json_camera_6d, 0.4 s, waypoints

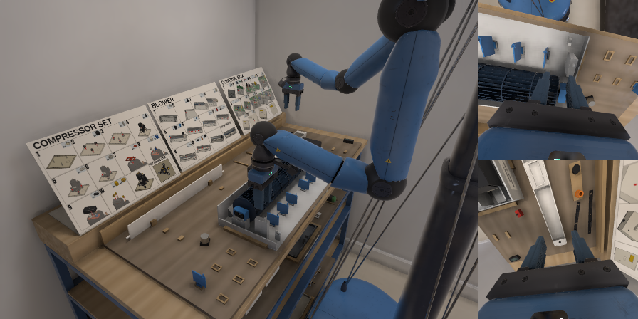R 266 -266 1506, 2 89 46, -79 -27 56, 51. L 72 129 918, 2 88 47, -56 40 -72, 34. Base. Camera 666, -2 -89 -46
{"right": {"position": [0.266, -0.266, 1.506], "rotation": [-0.615, 0.371, -0.696, -0.788, -0.266, 0.555], "gripper": 0.051}, "left": {"position": [0.072, 0.129, 0.918], "rotation": [0.825, 0.246, -0.509, -0.564, 0.397, -0.724], "gripper": 0.034}, "base": [0.000, 0.000, 0.000]}

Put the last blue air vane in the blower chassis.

{"right": {"position": [0.266, -0.266, 1.505], "rotation": [-0.614, 0.373, -0.696, -0.789, -0.265, 0.554], "gripper": 0.051}, "left": {"position": [-0.032, 0.189, 0.816], "rotation": [0.825, 0.248, -0.507, -0.564, 0.391, -0.727], "gripper": 0.034}, "base": [0.000, 0.000, 0.000]}
